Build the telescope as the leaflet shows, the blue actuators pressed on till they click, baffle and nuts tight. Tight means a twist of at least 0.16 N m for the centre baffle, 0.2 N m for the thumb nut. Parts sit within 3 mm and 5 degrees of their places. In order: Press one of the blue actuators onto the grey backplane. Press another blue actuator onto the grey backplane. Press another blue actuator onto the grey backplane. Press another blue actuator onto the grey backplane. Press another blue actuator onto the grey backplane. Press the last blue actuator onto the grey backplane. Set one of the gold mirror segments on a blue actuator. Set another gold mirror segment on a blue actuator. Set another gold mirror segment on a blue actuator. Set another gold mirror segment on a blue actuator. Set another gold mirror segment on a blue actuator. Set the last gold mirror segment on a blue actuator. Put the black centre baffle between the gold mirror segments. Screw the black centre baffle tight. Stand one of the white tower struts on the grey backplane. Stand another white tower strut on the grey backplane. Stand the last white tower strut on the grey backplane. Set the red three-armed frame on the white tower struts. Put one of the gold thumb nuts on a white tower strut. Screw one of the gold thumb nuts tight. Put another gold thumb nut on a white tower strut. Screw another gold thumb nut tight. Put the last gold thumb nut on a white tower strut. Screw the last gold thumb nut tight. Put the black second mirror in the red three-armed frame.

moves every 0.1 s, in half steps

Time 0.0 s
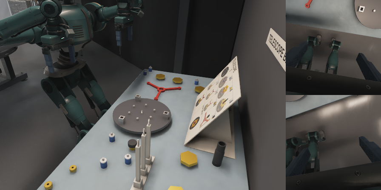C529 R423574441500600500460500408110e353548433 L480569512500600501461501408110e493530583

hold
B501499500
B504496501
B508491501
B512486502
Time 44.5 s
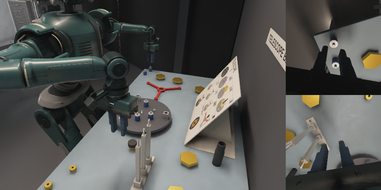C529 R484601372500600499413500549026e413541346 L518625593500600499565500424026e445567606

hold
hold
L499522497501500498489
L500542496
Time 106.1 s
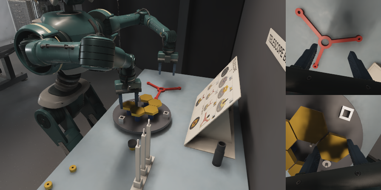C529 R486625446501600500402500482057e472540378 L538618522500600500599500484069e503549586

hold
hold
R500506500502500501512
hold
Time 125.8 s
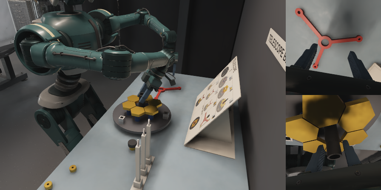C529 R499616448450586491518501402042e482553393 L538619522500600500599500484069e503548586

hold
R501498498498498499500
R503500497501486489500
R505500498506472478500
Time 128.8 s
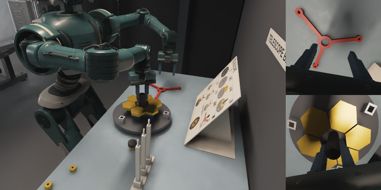C529 R501616448499600500401499487027e474547379 L538619522500600500599500484069e503548586

R498500504502614496500
R500500504503612495500
R500500504501612494500e501492503
R500500504500612496500
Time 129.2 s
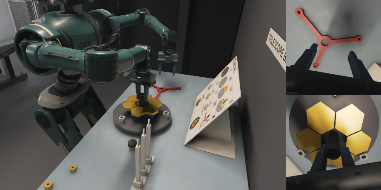C529 R501616448499600501422499562027e474547379 L538619521500600500599500484069e503548586

R500500504500612496500
R500500504500612496500
R500500504500612496500
R498500504500614496500e502490505
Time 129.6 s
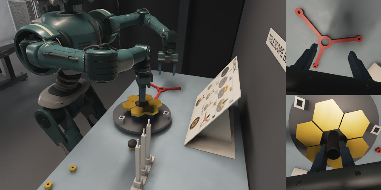C529 R501616448499600501490499600027e474547378 L538619521500600500599500484069e503548586

R499500502500612496500
R499500502499612497500
R499500502501612498500
R499500502501614498500
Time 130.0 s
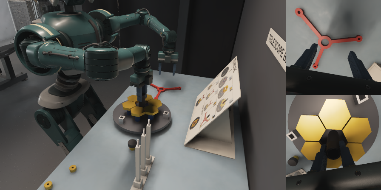C529 R501616448500600500564500576027e474546379 L538619522500600500599500484069e503548586

R499500502501612498500
R499500502502612496500
R499500502502604496510e501494503
R499500502502566496500
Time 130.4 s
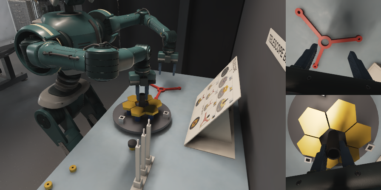C529 R501616448499600500600501509029e474546379 L539619522500600500599500484069e503548586

R499500502499526497500
hold
R502500501500492500500
R500500500500454500500
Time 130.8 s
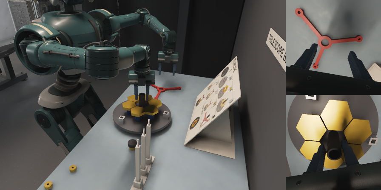C529 R501616449500600500600500499037e475546379 L538619522500600500599500484069e503548586

R501500498500414500500
R501500498499392502500
R500500500499388502500
R499500502497384501500
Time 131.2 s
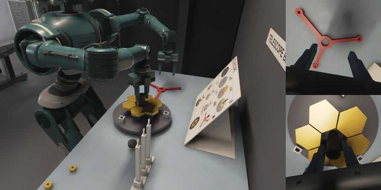C529 R501616449500600500577500564037e474547379 L538619522500600500599500484069e503548586

R500500500497386501500
R500500500497386503500
R500500500498388504500
R500500500499386502500
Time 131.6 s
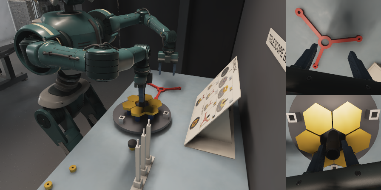C529 R501616449500600500505500600037e474547379 L538619522500600500599500484069e503548586

R500500500499388502500e501496503
R500500500499384502500
R500500500497384501500
R500502500497388501500
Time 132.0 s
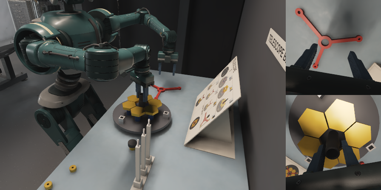C529 R501616449500600500438500578037e474547379 L538619522500600500599500484069e503548586

R500500500499386502500
R500500500498386504500
R500500500498386504500
R500500500497388501500
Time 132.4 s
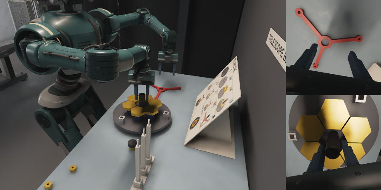C529 R501616449500600500400500498037e474547379 L538619522500600500599500484069e503548586

R500500500499386502500
R500500500499386502500
R500500500499386502500
R500500500497386501500
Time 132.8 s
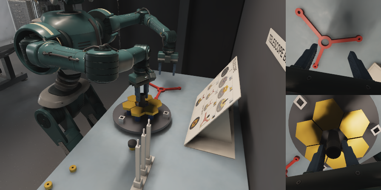C529 R501616449500600500426500433037e474548379 L538619522500600500599500484069e503548586

R500500500497386501500
R500500500497386503500
R500500500498386504500
R500500500498386504500e501496503
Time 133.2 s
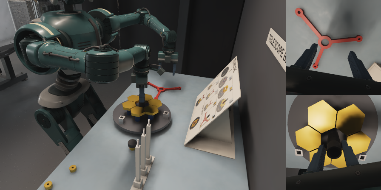C529 R501616449500600500510500400037e474548379 L538619522500600500599500484069e503548586

R500500500499386502500
R500498500497386501500
R500498500497392501500
R500500500499434502500
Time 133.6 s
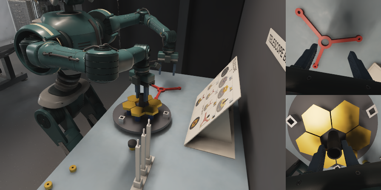C529 R501616449500600500579500438037e474548379 L538619522500600500599500484069e503548586

R500500500500474500500
R500500500500496500500
R500500500500500500463
hold
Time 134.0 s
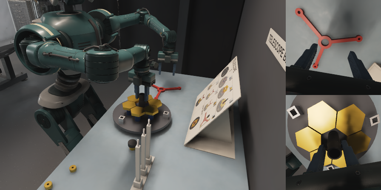C529 R501616449500600500585500448033e474548379 L538619522500600500599500484069e503548586

hold
hold
hold
hold
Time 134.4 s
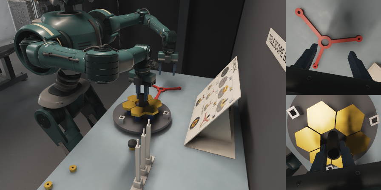C529 R501616448500600500585500448027e474548379 L538619522500600500599500484069e503548586

R497500501499546497500
R497500501501592498500e501494503
R497502501502614496500
R497502501500616496500
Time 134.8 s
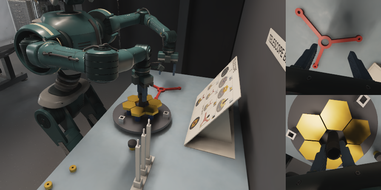C529 R501616448500600501539501408027e474548378 L538619522500600500599500484069e503548586

R497502503499616497500
R497500503499616497500
R497500503501614498500e501494503
R497502503501616498500
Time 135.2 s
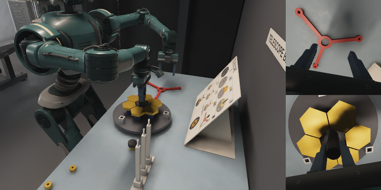C529 R501616448500600500469500405027e474548378 L538619521500600500599500484069e503548586

R497502503501614498500
R498502504501614498500
R497502505501614498500
R497502505502616496500
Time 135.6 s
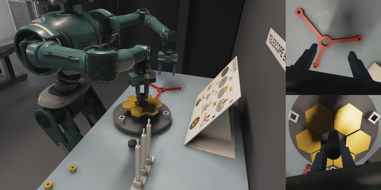C529 R501616448499600499405499468027e474548379 L538619521500600500599500484069e503548586

R497502505502614496500e499494497
R497502505503616495500
R499502506503614495500
R500502504503616495500
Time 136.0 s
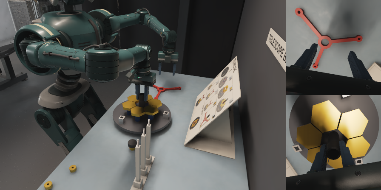C529 R501616448498600500412499548027e474547379 L538619521500600500599500484069e503548586

R500500504503614495500
R500500504501614494500e501494503
R500500504501614494500
R500500504500614496500
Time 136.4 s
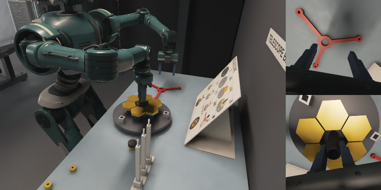C529 R501616448499600501475499597027e474547378 L538619522500600500599500484069e503548586

R500500504500616496500
R501500503500614496500e501492503
R501500503499616497500
R501500503501614498500
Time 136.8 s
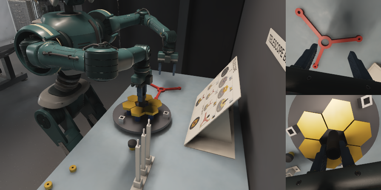C529 R501616448500600500554500584027e474547379 L538619522500600500599500484069e503548586

R501500503501614498500
R501500503502616496500
R499500502502614496500e501494503
R499500502502606496510
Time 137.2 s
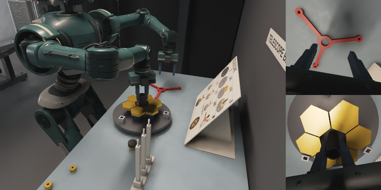C529 R501616448499600500599501517027e474546379 L539619522500600500599500484069e503548586

R499500502502566496500
R499500502501526498500
hold
R501502498501492498500
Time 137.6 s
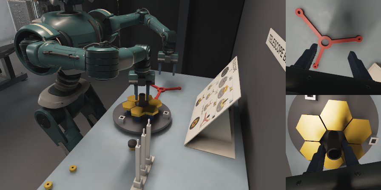C529 R501616449500600500600500497037e474546379 L538619522500600500599500484069e503548586

R500500500500454500500
R500500500497412501500
R500500500497390501500
R500500500499388502500
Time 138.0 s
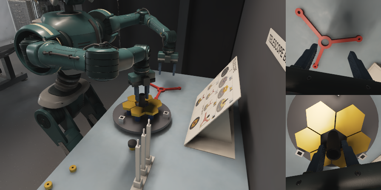C529 R501616449500600500583500556037e474547379 L538619522500600500599500484069e503548586

R500500500499386502500
R500500500499388502500
R500500500497386501500
R500500500497386501500e501494503
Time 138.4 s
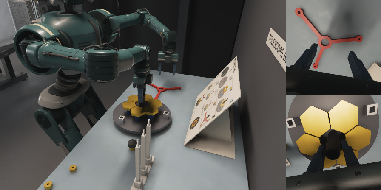C529 R501616449500600500515500599037e474547379 L538619522500600500599500484069e503548586

R500500500497386503500
R500500500498388504500
R500500500499386502500
R501500498499388502500
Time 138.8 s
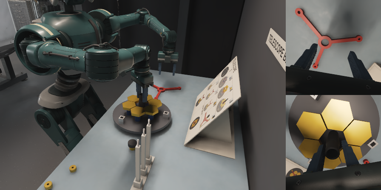C529 R501616449500600500438500579037e474547379 L538619522500600500599500484069e503548586

R500500500499388502500
R500500500499386502500
R498500499497386501500
R498500499497386501500
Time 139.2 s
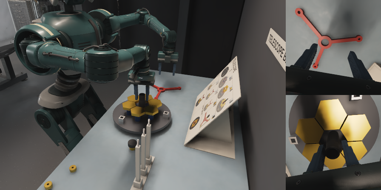C529 R501616449500600500400500509037e474548379 L538619522500600500599500484069e503548586

R500500500497386503500
R500500500498386504500e500494500
R500500500499388502500
R500500500499388502500
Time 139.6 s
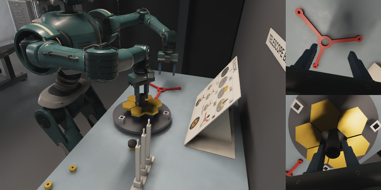C529 R501616448500600500426500433037e474547379 L538619522500600500599500484069e503548586

R500500500499388502500
R500500500497384503500
R500500500497386501500
R500500500499386502500
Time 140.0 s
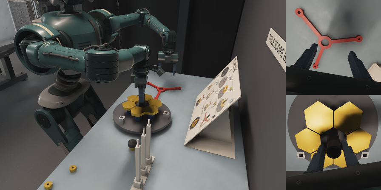C529 R501616449500600500499500400037e474548379 L538619522500600500599500484069e503548586

R501500498498388504500
R500500500497386503500
R500500500497388501500
R500500500499392502500
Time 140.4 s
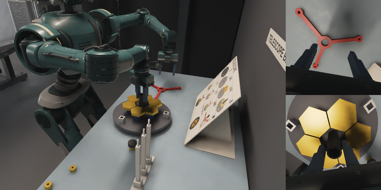C529 R501616448500600500572500431037e474548379 L538619522500600500599500484069e503548586

R500500500499432502500
hold
R500500500500496500500
R500500500500500500463
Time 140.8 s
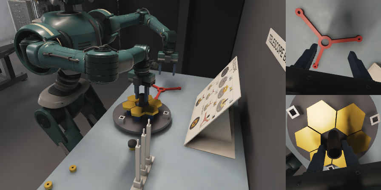C529 R501616448500600500585500447035e474548378 L538619522500600500599500484069e503548586

hold
hold
hold
hold
hold
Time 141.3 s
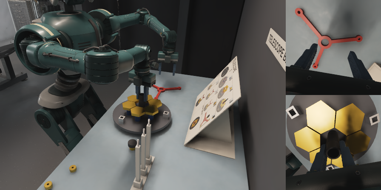C529 R501616448500600500585501447027e474548378 L538619522500600500599500484069e503548586

R497500501501546498500e502492505
R497500501502592496500
R497502501500612496500
R497502501500614496500
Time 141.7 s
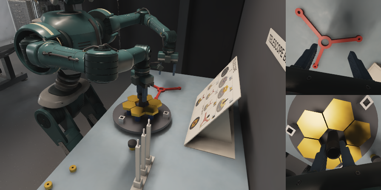C529 R501616448500600501548501412027e474548378 L538619522500600500599500484069e503548586

R497500501499616497500
R497500501499616497500e501492503
R497500501501614498500
R497500501501614498500
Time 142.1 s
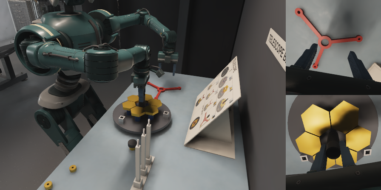C529 R501616448500600501478501403027e474547378 L538619522500600500599500484069e503548586

R497500501501614498500
R497502501501614498500
R497502501501614498500
R497502501502614496500e500494500
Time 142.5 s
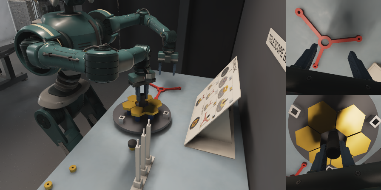C529 R501616448499600500409500459027e474548379 L538619522500600500599500484069e503548586

R497502501502614496500
R497502501502614496500
R497500501502614496500
R497500501501614494500
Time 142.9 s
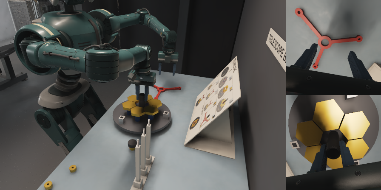C529 R501616448499600500408499539027e474548379 L538619522500600500599500484069e503548586

R497500501501614494500
R497500501501614494500e501494503
R497500501500616496500
R497500501499616497500
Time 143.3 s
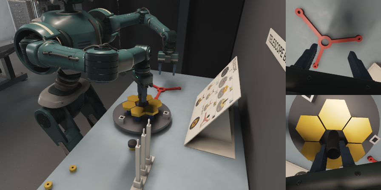C529 R501616448499600501457499590027e474547378 L539618522500600500599500484069e503547586

R497500501499612497500
R497500501499614497500e501494503
R497500501499614497500
R497500501501616498500
